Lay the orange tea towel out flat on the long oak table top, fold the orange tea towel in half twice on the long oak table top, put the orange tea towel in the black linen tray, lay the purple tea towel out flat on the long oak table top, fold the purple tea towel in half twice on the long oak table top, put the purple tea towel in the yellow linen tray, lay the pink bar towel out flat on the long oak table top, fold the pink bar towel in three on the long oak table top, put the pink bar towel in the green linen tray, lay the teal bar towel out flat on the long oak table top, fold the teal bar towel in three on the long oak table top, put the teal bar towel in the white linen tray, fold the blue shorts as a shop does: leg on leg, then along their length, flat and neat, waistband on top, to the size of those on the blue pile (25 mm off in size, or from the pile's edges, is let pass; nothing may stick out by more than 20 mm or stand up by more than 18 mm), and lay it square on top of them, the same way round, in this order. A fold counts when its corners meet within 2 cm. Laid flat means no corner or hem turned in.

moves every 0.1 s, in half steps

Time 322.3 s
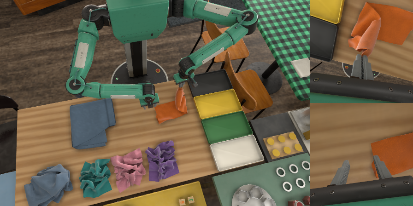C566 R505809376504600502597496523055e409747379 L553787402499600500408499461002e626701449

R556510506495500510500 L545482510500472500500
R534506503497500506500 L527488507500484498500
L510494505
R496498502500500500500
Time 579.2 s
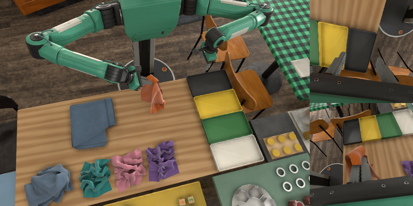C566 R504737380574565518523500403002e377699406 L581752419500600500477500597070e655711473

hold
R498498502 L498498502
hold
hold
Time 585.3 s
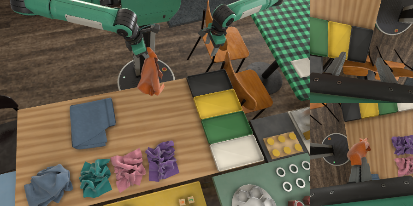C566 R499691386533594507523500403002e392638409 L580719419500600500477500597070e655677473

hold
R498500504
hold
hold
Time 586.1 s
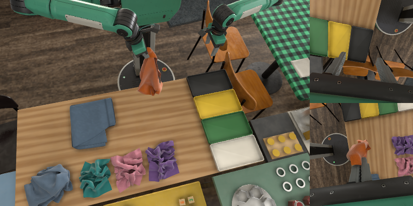C566 R499691387533594507523500403002e391638409 L581719419500600500477500597070e655677473

hold
hold
hold
hold
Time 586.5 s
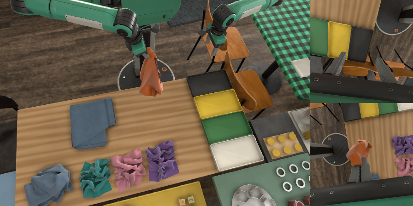C566 R499691387533594507523500403002e391638409 L580719419500600500477500597070e655677473

hold
hold
hold
hold
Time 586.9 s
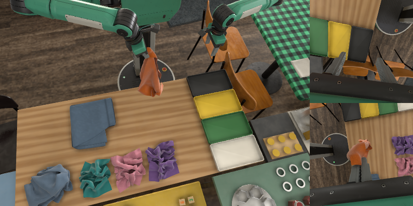C566 R499691387533594507523500403002e392638409 L580719419500600500477500597070e655677473

hold
hold
hold
hold
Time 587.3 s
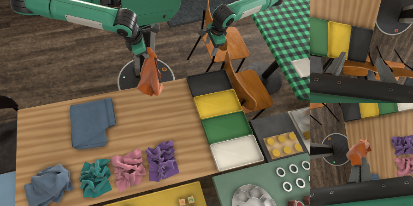C566 R499691387533594507523500403002e392638409 L580719419500600500477500597070e655677473

hold
hold
hold
hold
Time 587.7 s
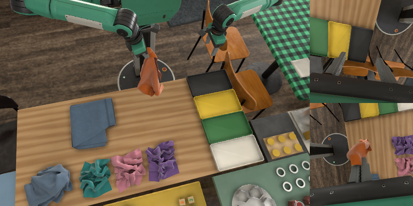C566 R499691387533594507523500403002e392638409 L580719419500600500477500597070e655677473

hold
hold
hold
hold
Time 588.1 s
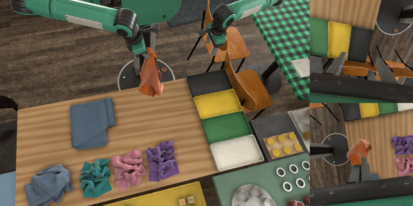C566 R499691387533594507523500403002e392638409 L580719419500600500477500597070e655677473

hold
hold
hold
hold
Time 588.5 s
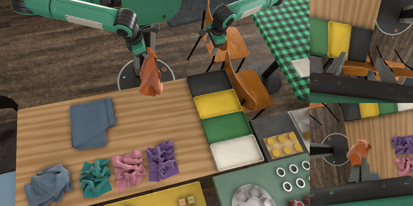C566 R499691387533594507523500403002e392638409 L580719419500600500477500597070e655677473

hold
hold
hold
hold
hold
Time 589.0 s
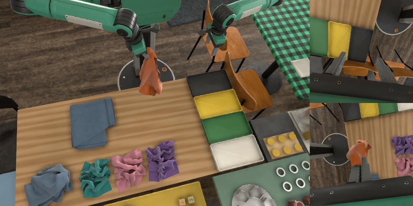C566 R499691387533594507523500403002e392638409 L580719419500600500477500597070e655677473

L488510495497500514493
L479520490493500527500
L475526487491500533493
L473526487490500535500
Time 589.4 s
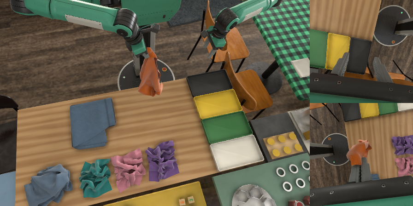C566 R499691387533594507523500403002e391638409 L576724417481598495477500597056e657682477

L473524487490500535494
L471522487490500535500
L471522487492500535500
L473524487492500535500
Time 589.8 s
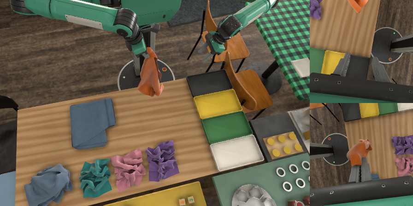C566 R499691387533594507523499403002e391638409 L570729413456589490477500597050e660689484

L475522487490500535500
L477520488491500533500
L475520487491500533500
L473520487493500533500
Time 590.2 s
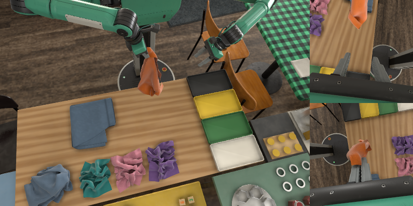C566 R499691387533594507523500403002e391638409 L565734410436575485477500597050e661695489

L471526487493500533500
L469530487491500533500e498528504
L467532487491500533500
L467532485491500533500
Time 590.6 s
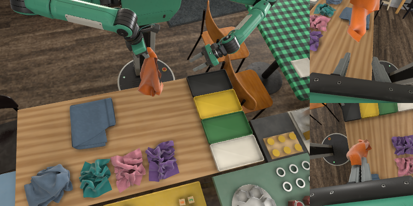C566 R499691387533594507523500403002e392638409 L559741407419556481477500597050e660702491

L467532485493500533500
L469530485493500533500
L471530485493500531500
L473532485491500531500
